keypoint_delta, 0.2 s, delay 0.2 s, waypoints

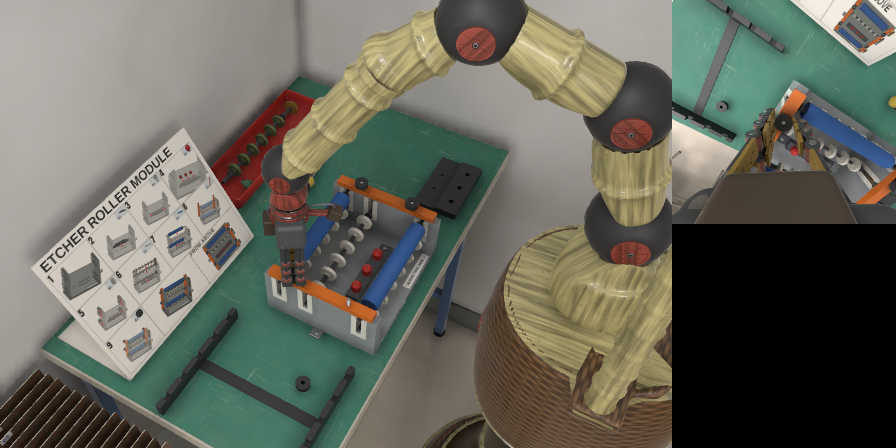R -77 1096 813, 0 100 0, -10 0 100, 27. Base. Camera 1232, 0 76 65, 100 0 0

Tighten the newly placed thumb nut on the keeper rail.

R501500499469499519532500479 B500500500
